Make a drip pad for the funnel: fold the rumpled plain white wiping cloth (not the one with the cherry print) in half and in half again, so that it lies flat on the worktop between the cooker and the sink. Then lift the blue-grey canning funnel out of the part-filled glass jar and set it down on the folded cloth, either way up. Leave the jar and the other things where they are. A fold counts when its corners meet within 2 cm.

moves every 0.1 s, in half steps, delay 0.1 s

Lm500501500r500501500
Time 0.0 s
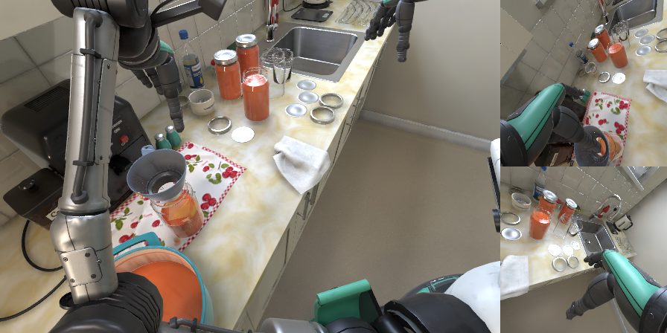C549 R568568390499600500474499597096t515488623i521606624m504606625r487607622l472604602e642565338 L461566341499600500526500403096t515512623i521394624m504394625r487393622l472396602e457575256

R496504497500498500500t500506501i500494501m500494500r500494500l500496502 L505504502500502500500t500494501i500506501m500506500r500506500l500504502
R491512496500494500500t500511501i500489501m500488500r500488500l500491504 L511514503500504500500t500489501i500511501m500512500r500512500l500509504
R479528495500490500500t500511501i500488501m500488500r500488500 L521530510500506500500t500488501i500512501m500512500r500512500
R467546492500484500500t500512500i500488500m500488500r500488500 L533548517500510500500t500487500i500512500m500512500r500512500l500504502
R453564488500478500500t500512500i500489500m500488500r500488500l501494503 L546564523500516500500t500488500i500511500m500512500r500512500l500506503
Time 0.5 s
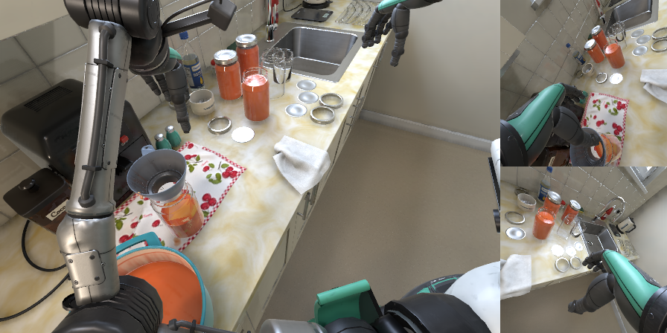C549 R566572389499600500469499595080t515499624i521593626m504594625r488594622l472596606e643566339 L464571342499600500523500403079t515500624i521407626m504406625r488406622l472404606e457577255

R445574486500472500500t500512500i500489500m500488500r500488500l501490503 L553576529500518500500t500488500i500511500m500512500r500512500l501510503
R440580484500470500500t500513500i500489500m500488500r500488500l501485502 L558584529500520500500t500487500i500511500m500512500r500512500l501515502
R440580484500470500500t500511500i500489500m500488500r500488500l500486501 L560586530499520498500t500489500i500511500m500512500r500512500l500514501
R443580482498472501500t500499500i500499500m500499500r500495500l500493500 L557582527501518497500t500501500i500501500m500501500r500505500e495518498
R447580485498474501500t501509499i500494499m500497499r500496500l500495500 L554580526502518499500t500490498i500506499m500503499r500504500l500506500e496516500
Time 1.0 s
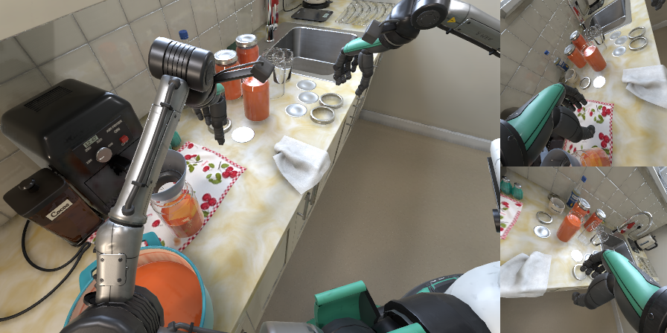C549 R551591386500600501447499585043t515517624i521576626m504576625r488575622l473579609e641575343 L479591349499600500506500400043t515482624i521424626m504425625r488425622l473421609e455584255

R454582485498476501500t500501500i500497500m500497500r500498500l500498500 L548574523502516499500t500499500i500504500m500503500l500502500e496514502
R460584489500478500500t500504500i500496500l500497500 L540572520500514500500t500497500i500504500l500502500
R466584491500482500500t500506499i500496500m500498500 L533568517500512500500t500493500i500504500m500502500
R469582492500484500500t501521496i500489498m500496499l500499500 L531566516500510500500t502479495i500511497m500505498
R470582491500486500500t500503500i500498500m500498500 L528564515501508497500t500497500i500502500m500501500
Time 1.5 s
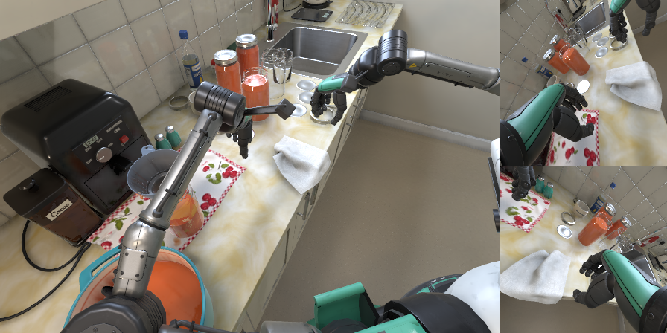C549 R540613383500600500432500573034t515523624i521571625m504573625r488573622l473575609e638585347 L489610354499600500493500400032t515476624i521429625m504428625r488427622l472425609e454587256

R470582491500486500500t499494501i500504500m500500501 L530564514501510497500t499507501i500496501m500499501
R473576491500486500500m500502501 L527562513500510500500
R477568494498488501500m500501500 L523554510500508500500
R482552496499492503500 L518542509500506500500
R489536497501494502500 L514528506
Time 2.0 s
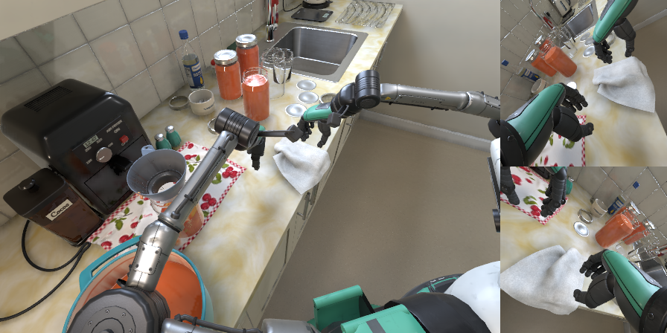C549 R533632381500600499424501565036t514522624i521572625m504572625r488573622l473575609e635594349 L496625358500600500485500401035t514478624i521428626m504428626r488427622l472425609e453591259

R494518497 L508514503
Le501496497
hold
L500498500
hold
